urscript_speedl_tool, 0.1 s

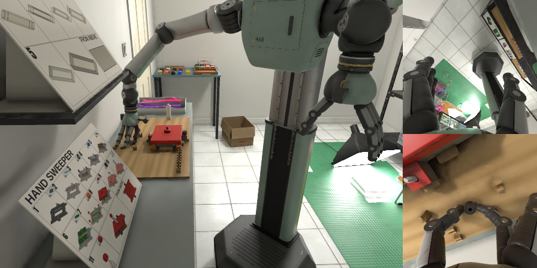R -338 567 1179, -3 100 -8, -31 -8 -95, 21, tips 0 -20 146, 23 103 129, 0 19 147, -23 100 132. L 296 242 515, 0 100 0, -72 0 69, 126, tips 0 76 145, 23 -74 147, 0 -74 147, -23 -74 147. Base. Camera 1400, 0 41 91, 100 0 0

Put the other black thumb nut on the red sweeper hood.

speedl(in_tool([0.009, 0.009, -0.070, 0.00, 0.00, 0.00]), a=5) # right
rq_move(247) # right
set_thumb([0.000, 0.032, -0.019]) # right
set_index([0.000, -0.011, 0.011]) # right
set_middle([0.000, -0.051, -0.029]) # right
set_ring([0.000, -0.030, 0.030]) # right
speedl(in_tool([0.000, 0.000, 0.000, 0.00, 0.00, 0.00]), a=5) # left
rq_move(0) # left
set_thumb([0.000, 0.000, 0.000]) # left
set_index([0.000, 0.000, 0.000]) # left
set_middle([0.000, 0.000, 0.000]) # left
set_ring([0.000, 0.000, 0.000]) # left
set_base([0.000, 0.000, 0.00])
